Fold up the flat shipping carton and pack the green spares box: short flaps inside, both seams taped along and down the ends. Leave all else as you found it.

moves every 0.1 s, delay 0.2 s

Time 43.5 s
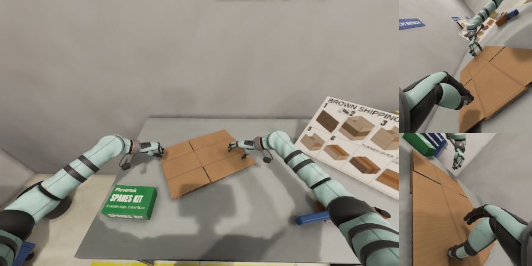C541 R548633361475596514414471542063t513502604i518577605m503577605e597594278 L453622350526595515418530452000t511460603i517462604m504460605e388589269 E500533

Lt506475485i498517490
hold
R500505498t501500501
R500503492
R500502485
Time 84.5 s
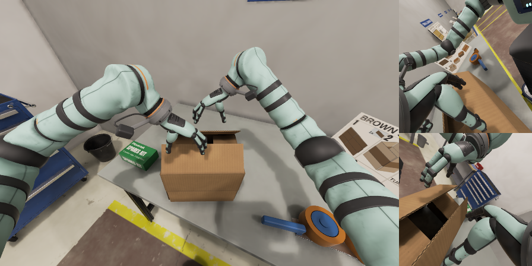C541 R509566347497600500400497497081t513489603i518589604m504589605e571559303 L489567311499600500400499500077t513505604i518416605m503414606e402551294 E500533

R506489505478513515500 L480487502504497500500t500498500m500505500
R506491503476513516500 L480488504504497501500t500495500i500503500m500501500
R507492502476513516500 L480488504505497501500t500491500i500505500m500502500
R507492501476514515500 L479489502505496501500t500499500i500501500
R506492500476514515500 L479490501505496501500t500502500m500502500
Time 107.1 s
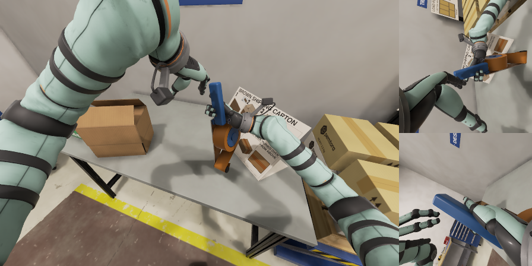C541 R505550335411472465459520589000t555580566i518539570m504537563e596592280 L487536330470584546415499448080t513509604i518415606m503412605e423537302 E500533

R531465524502503503500i500498494m500500494 L465502492495506498500
R533463527502503503500 L468502492495506499500
R534462528503503504500 L468502492495505499500e476513487
R535462528503503504500i500498494m501500494 L469502492495505498500e479514487
R536462528502503503500 L469501491495506498500e479512486
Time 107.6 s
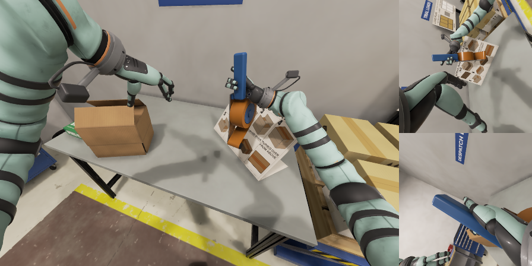C541 R522533349411467468462514591000t555580566i518538569m504536562e596584285 L466538326480589541408498460080t513509604i518416606m503412605e403546295 E500533

R534463527502504503500e487476518 L469501490496506499500e480511485
R532464526502504504500m500500494e479477519 L470502490496505499500e481511485
R531464526502503504500e479468519 L471502491495505499500
R530466525502503503500e480460518 L472502491495505498500
R520476516502503502500e486470511 L481501494497503499500
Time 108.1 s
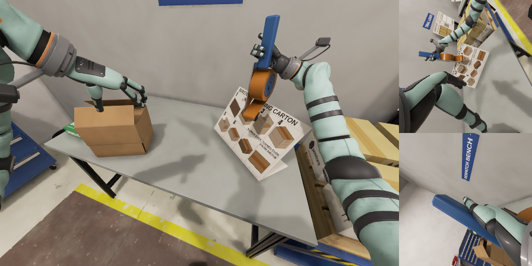C541 R542513365413461471466507594000t555580566i518537569m504536562e591571294 L450539321488593536405499470080t513508604i518416606m503412605e391552286 E500533

Re494488504 L492500497499501500500
hold
R501498498i500498494
hold
hold
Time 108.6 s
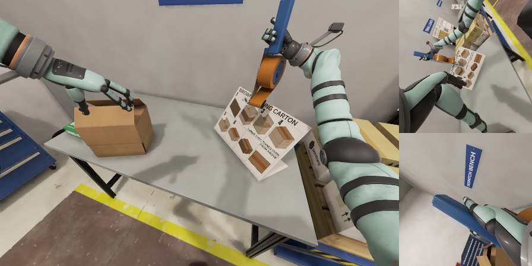C541 R549506372413458473468504595000t555580566i518537568m504535562e586560298 L444540320491594533403500474080t513508604i518416606m503412605e386555281 E500533

hold
R499498497
hold
R500498497500500499500
hold
R499497497
hold
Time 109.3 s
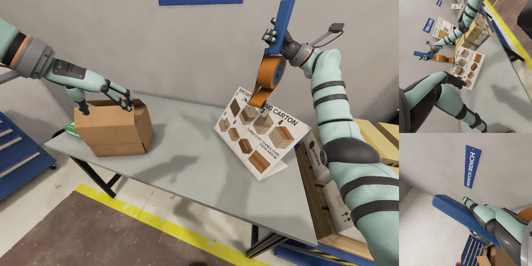C541 R549506372413458473469504595000t555580566i518537568m504535561e586560298 L444540320491594533403500474080t513508604i518416606m503412605e386554281 E500533

hold
B500504498
B501509496
B501514494
B502519491
B502525489
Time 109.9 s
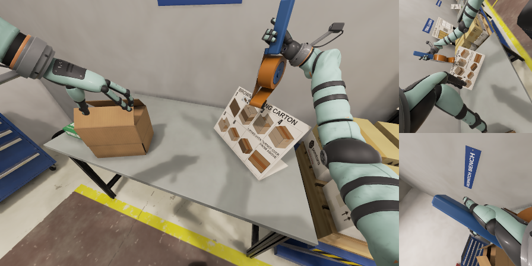C541 R549506372413458473469504595000t555580566i518537568m504535561e585560298 L444540320490594533403499474080t513508604i518416606m503412605e385554281 E500533

B503530487
B503534485
B504538483
B504543480
B505547478
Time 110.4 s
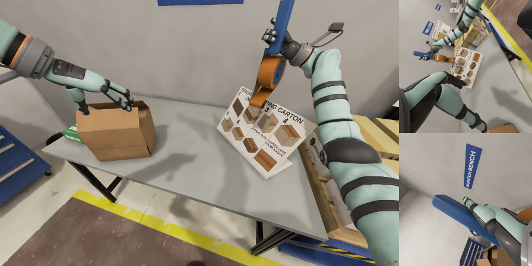C541 R549506372413458473469504595000t555580566i518537568m504535561e585560298 L444540320491594533403499474080t513508604i518416606m503412605e385554281 E500533

B505551477
B505555476
B506558474
B507561473
B507563472
